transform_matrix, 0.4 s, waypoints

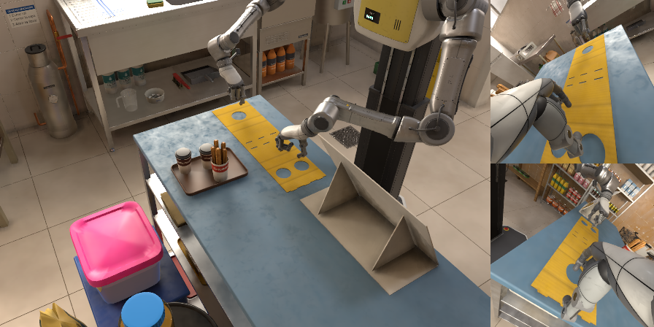R 449 -422 43, 0 3 -100, 17 98 3, 36, tips 13 15 126, 16 87 128, 6 47 80, -11 44 71. L 525 -23 44, 1 -2 -100, -37 93 -2, 35, tips 13 -15 126, 16 -86 127, 6 -47 81, -11 -43 71. Base. Camera 1440 805 1055, -49 -58 -66, -76 65 0
right matrix: -0.985 0.174 0.003 0.449 0.174 0.984 0.027 -0.422 0.002 0.028 -1.000 0.043; gripper: 0.036; thumb: 0.013 0.015 0.126; index: 0.016 0.087 0.128; middle: 0.006 0.047 0.080; ring: -0.011 0.044 0.071
left matrix: -0.927 -0.374 0.013 0.525 -0.374 0.927 -0.021 -0.023 -0.004 -0.025 -1.000 0.044; gripper: 0.035; thumb: 0.013 -0.015 0.126; index: 0.016 -0.086 0.127; middle: 0.006 -0.047 0.081; ring: -0.011 -0.043 0.071
base: 0.000 0.000 0.000

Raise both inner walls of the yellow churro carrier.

right matrix: -0.985 0.170 0.030 0.440 0.172 0.970 0.170 -0.424 0.000 0.172 -0.985 0.026; thumb: 0.014 0.014 0.126; middle: 0.006 0.047 0.081
left matrix: -0.927 -0.369 0.062 0.517 -0.374 0.914 -0.155 -0.023 0.000 -0.167 -0.986 0.027; thumb: 0.014 -0.015 0.126; ring: -0.011 -0.043 0.072
